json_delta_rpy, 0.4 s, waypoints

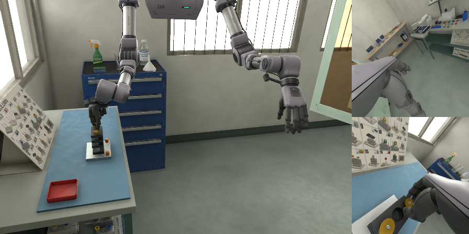R 375 -346 137, 1 0 -100, -81 -58 -1, 19, tips 15 29 124, 22 64 125, 5 62 125, -12 43 56, -28 40 51. L 593 425 269, 0 0 -100, -100 0 0, 96, tips 15 12 123, 26 -105 124, 5 -106 125, -16 -106 122, -40 -102 103. Base. Camera 1528 0 703, -91 2 -41, 0 100 3

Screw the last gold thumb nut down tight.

{"right": {"position": {"x": -0.2, "y": -0.1, "z": 1.0}, "rotation": {"roll": -0.2, "pitch": 0.7, "yaw": -6.0}, "grip": 0.04, "thumb": {"thumb_x": 2.0, "thumb_y": 18.0, "thumb_z": -5.0}, "index": {"index_x": -1.0, "index_y": -8.0, "index_z": -2.0}, "middle": {"middle_x": 0.0, "middle_y": -8.0, "middle_z": -3.0}, "ring": {"ring_x": 0.1, "ring_y": 0.5, "ring_z": -0.4}, "little": {"little_x": 0.3, "little_y": -0.3, "little_z": 0.5}}, "left": {"position": {"x": -0.3, "y": -0.1, "z": -0.1}, "rotation": {"roll": 0.0, "pitch": 0.1, "yaw": 0.0}}, "base": {"forward": 0.2, "left": 0.0, "turn_left": 0.0}}
